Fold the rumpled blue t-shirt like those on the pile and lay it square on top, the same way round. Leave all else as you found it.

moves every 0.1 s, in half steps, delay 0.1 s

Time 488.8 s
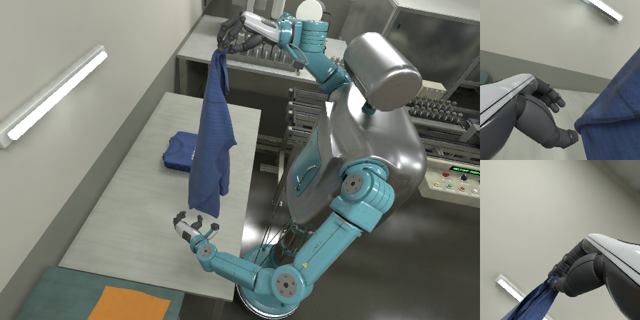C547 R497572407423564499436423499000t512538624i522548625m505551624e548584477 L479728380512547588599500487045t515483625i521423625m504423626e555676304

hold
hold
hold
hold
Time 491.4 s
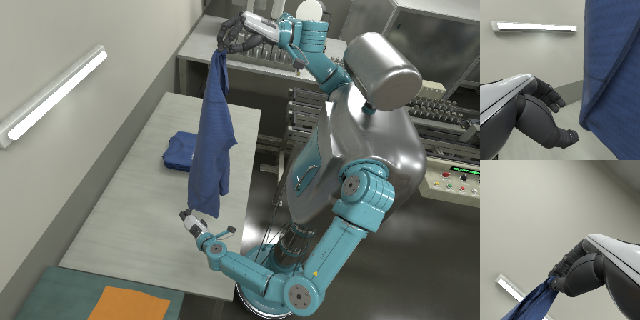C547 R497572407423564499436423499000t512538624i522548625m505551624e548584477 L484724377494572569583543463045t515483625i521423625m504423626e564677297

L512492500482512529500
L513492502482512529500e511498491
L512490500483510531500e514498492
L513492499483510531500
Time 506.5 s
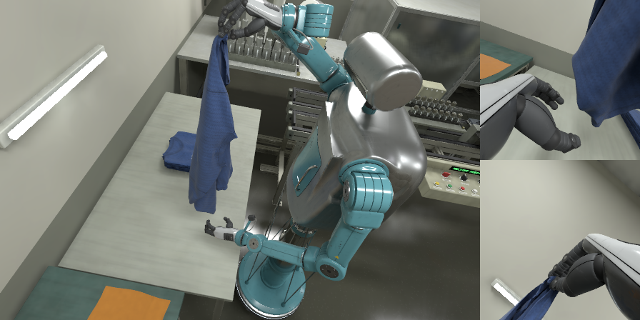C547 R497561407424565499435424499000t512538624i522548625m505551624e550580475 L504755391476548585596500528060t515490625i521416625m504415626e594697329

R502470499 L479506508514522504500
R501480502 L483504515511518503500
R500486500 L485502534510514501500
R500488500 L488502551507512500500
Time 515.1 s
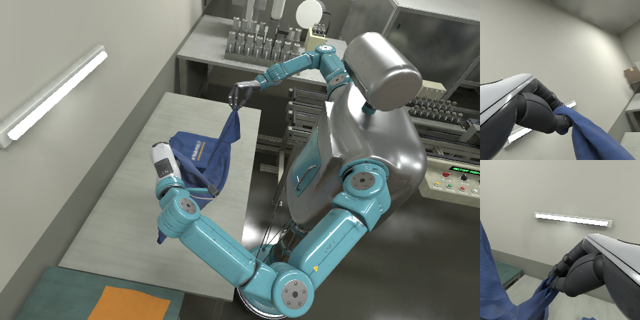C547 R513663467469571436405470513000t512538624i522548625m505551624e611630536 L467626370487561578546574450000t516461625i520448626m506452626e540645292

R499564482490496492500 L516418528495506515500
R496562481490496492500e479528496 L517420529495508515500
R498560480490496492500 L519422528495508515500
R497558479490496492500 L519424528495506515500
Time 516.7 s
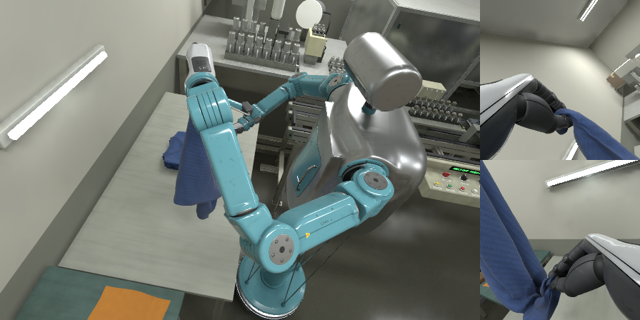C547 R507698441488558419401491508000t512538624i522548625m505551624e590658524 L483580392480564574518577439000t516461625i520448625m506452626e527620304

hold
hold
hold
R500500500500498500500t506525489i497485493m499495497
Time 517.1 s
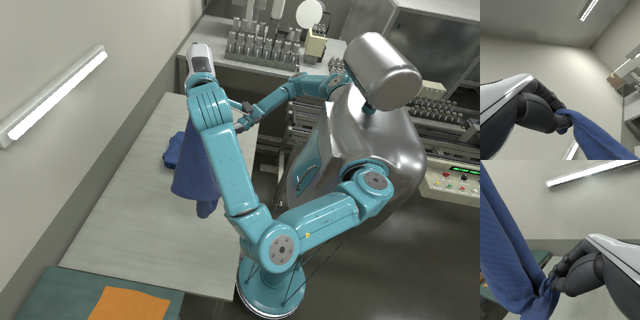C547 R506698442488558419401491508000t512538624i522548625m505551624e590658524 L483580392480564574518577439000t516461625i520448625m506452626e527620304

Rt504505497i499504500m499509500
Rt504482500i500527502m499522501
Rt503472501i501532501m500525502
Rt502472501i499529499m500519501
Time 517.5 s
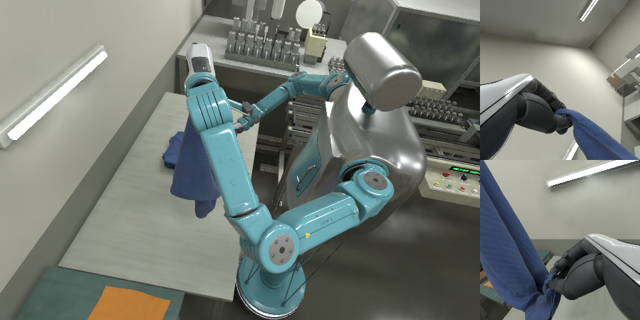C547 R506698442489558419401491507029t515525625i522569627m504570625e590657524 L483580392480564574518577439000t516461625i520448625m506452626e527620304

Rt500485500i499513498m500512500
Rt500496500
hold
Rt500501500i500499500
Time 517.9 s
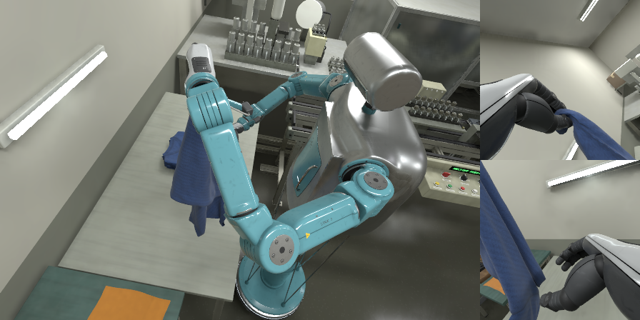C547 R506698442489558419401491507056t515511625i521582625m504582625e590657524 L483580392480564574518577439000t516461625i520448625m506452626e527620304

hold
hold
hold
hold
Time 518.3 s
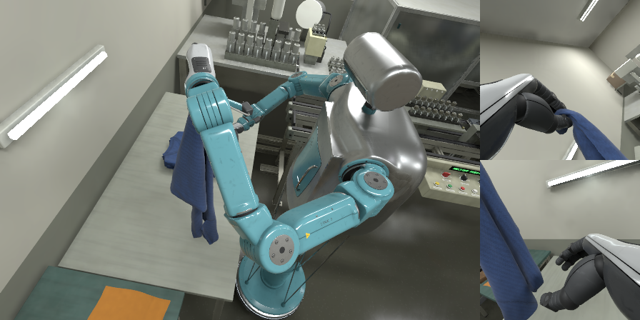C547 R506698442489558419401491507055t515512625i521582625m504582625e590657524 L483580392480564574518577439000t516461625i520448625m506452626e527620304

hold
hold
hold
hold
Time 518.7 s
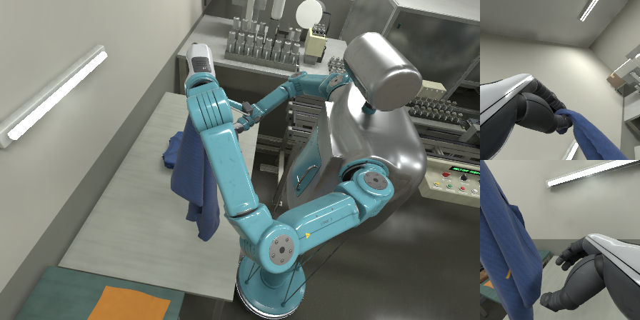C547 R506698442489558419401491507054t515512625i521581625m504582625e590657524 L483580392480564574518577439000t516461625i520448625m506452626e527620304

hold
hold
hold
hold
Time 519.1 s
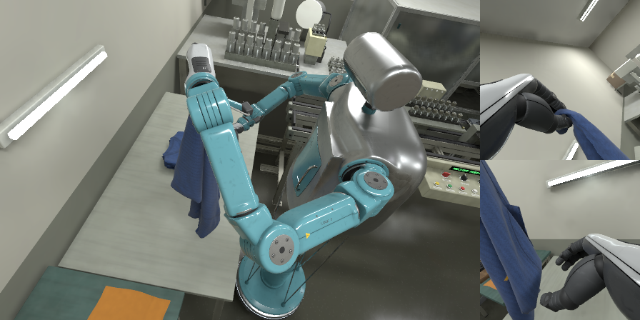C547 R506698442489558419401491507054t515512625i521581625m504582625e590657524 L483580392480564574518577439000t516461625i520448625m506452626e527620304

hold
hold
hold
hold
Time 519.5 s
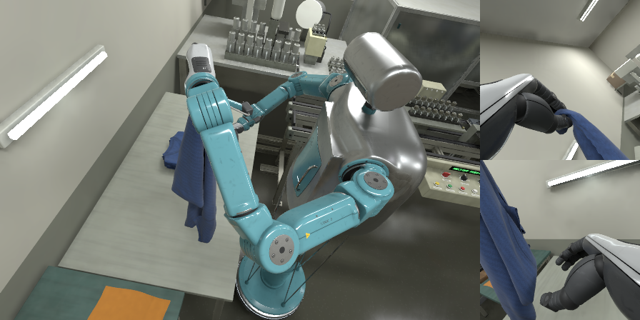C547 R506698442489558419401491507054t515512625i521581625m504582625e590657524 L483580392480564574518577439000t516461625i520448625m506452626e527620304

hold
hold
hold
hold
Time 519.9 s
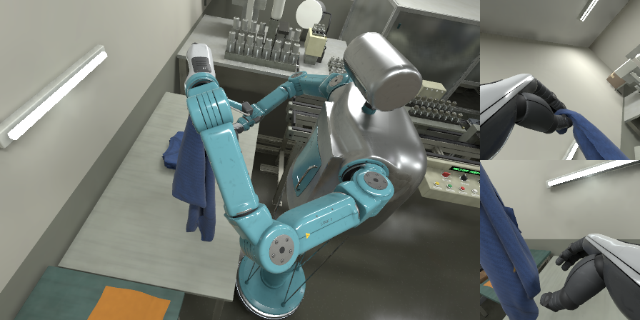C547 R506698442489558419401491507054t515512625i521581625m504582625e590657524 L483580392480564574518577439000t516461625i520448625m506452626e527620304

hold
hold
hold
hold
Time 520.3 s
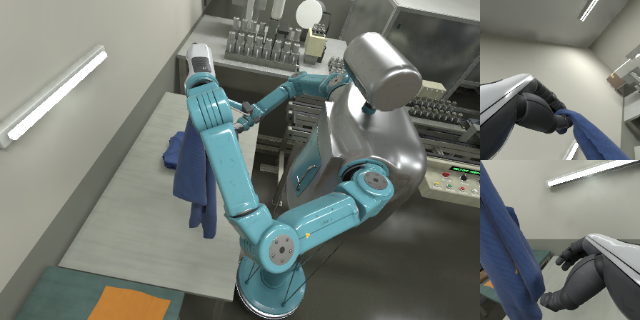C547 R506698442489558419401491507054t515512625i521581625m504582625e590657524 L483580392480564574518577439000t516461625i520448625m506452626e527620304

hold
hold
hold
hold
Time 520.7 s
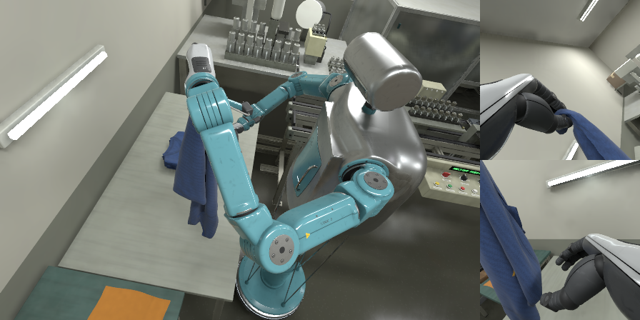C547 R506698442489558419401491507054t515512625i521581625m504582625e590657524 L483580392480564574518577439000t516461625i520448625m506452626e527620304

hold
hold
hold
hold
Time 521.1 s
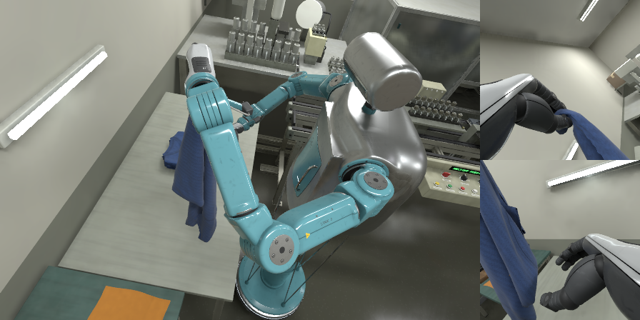C547 R506698442489558419401491507054t515512625i521581625m504582625e590657524 L483580392480564574518577439000t516461625i520448625m506452626e527620304

hold
hold
hold
hold
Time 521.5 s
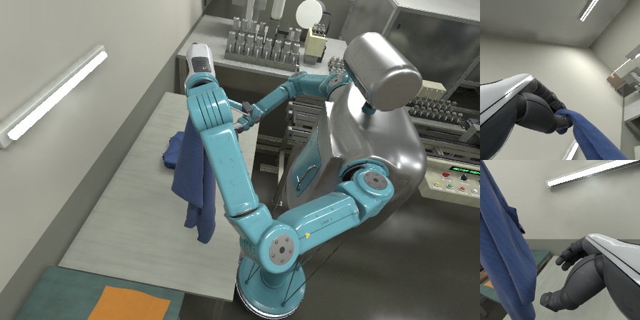C547 R506698442489558419401491507054t515512625i521581625m504582625e590657524 L483580392480564574518577439000t516461625i520448625m506452626e527620304

hold
hold
hold
hold
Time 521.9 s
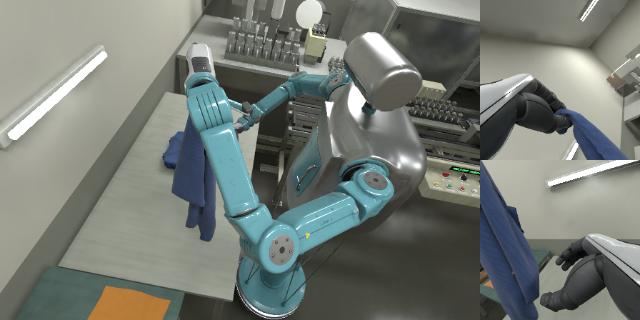C547 R506698442489558419401491507054t515512625i521581625m504582625e590657524 L483580392480564574518577439000t516461625i520448625m506452626e527620304

hold
hold
hold
hold
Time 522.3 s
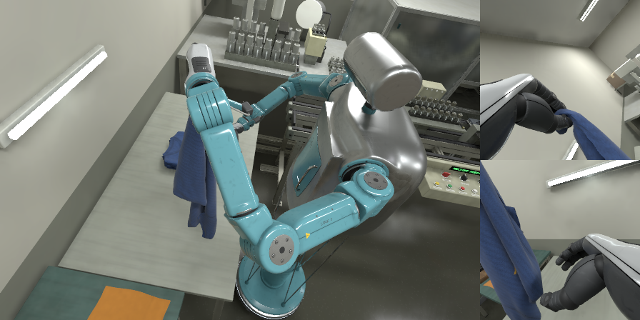C547 R506698442489558419401491507054t515512625i521581625m504582625e590657524 L483580392480564574518577439000t516461625i520448625m506452626e527620304

hold
hold
hold
hold
hold
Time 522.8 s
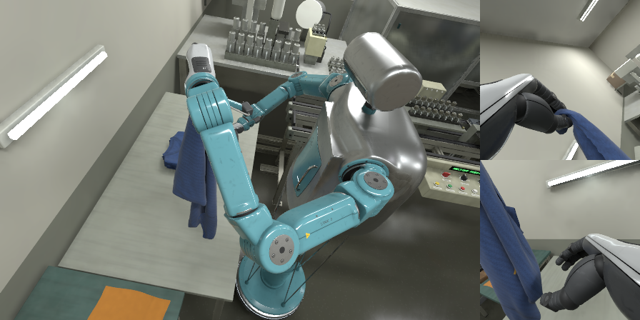C547 R506698442489558419401491507054t515512625i521581625m504582625e590657524 L483580392480564574518577439000t516461625i520448625m506452626e527620304

hold
hold
hold
hold
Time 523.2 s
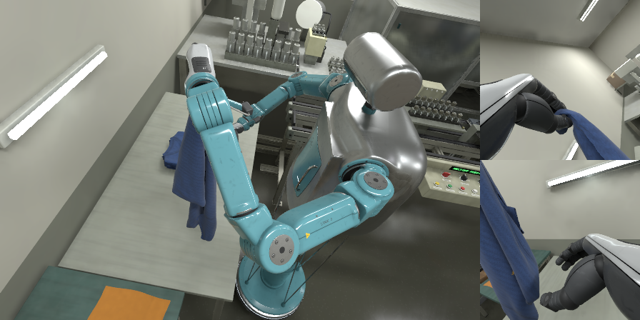C547 R506698442489558419401491507054t515512625i521581625m504582625e590657524 L483580392480564574518577439000t516461625i520448625m506452626e527620304

hold
hold
hold
hold
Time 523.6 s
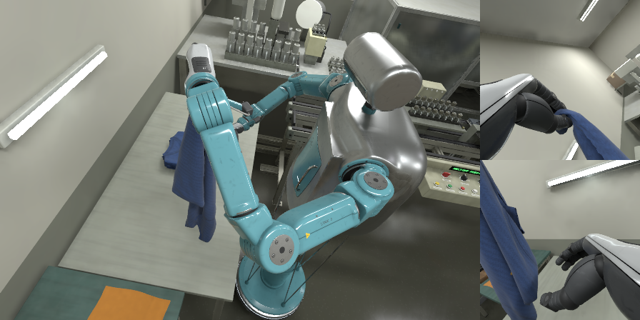C547 R506698442489558419401491507054t515512625i521581625m504582625e590657524 L483580392480564574518577439000t516461625i520448625m506452626e527620304

hold
hold
hold
hold
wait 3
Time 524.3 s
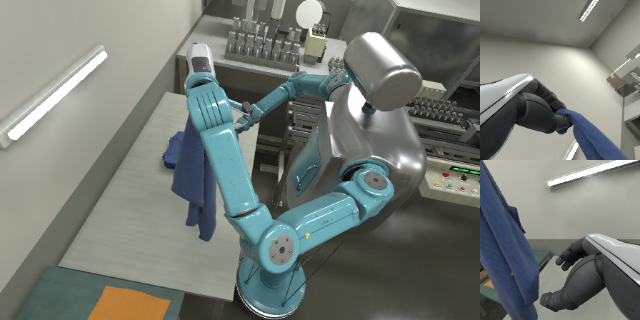C547 R506698442489558419401491507054t515512625i521581625m504582625e590657524 L483580392480564574518577439000t516461625i520448625m506452626e527620304

hold
hold
hold
hold
hold
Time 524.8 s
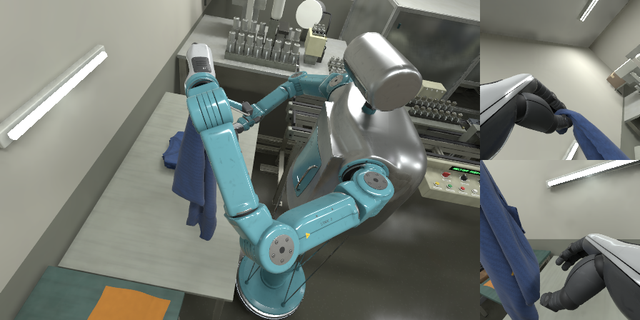C547 R506698442489558419401491507054t515512625i521581625m504582625e590657524 L483580392480564574518577439000t516461625i520448625m506452626e527620304

hold
hold
hold
hold
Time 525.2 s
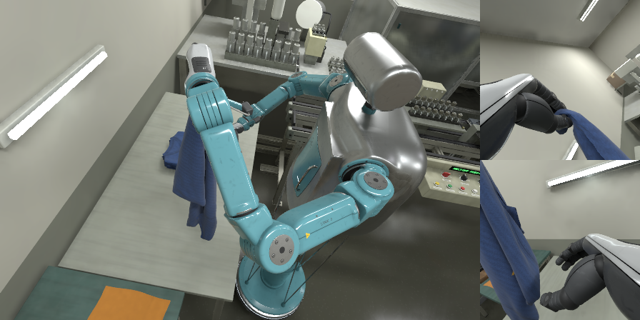C547 R506698442489558419401491507054t515512625i521581625m504582625e590657524 L483580392480564574518577439000t516461625i520448625m506452626e527620304

hold
hold
hold
hold
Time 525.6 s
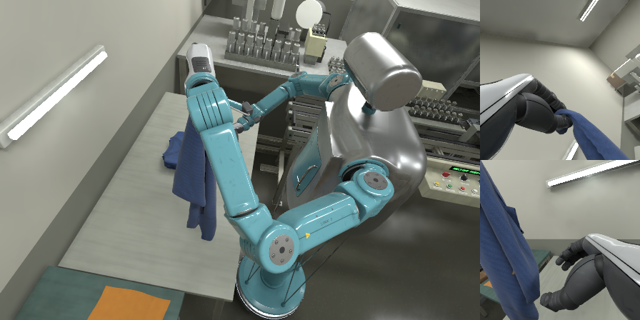C547 R506698442489558419401491507054t515512625i521581625m504582625e590657524 L483580392480564574518577439000t516461625i520448625m506452626e527620304

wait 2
R497502506 L503504505498506501500
R494504510498500501500 L508508509498514501500
R490506515497498499500 L510512513496520500500
R489508516496498498500 L511514514496522500500
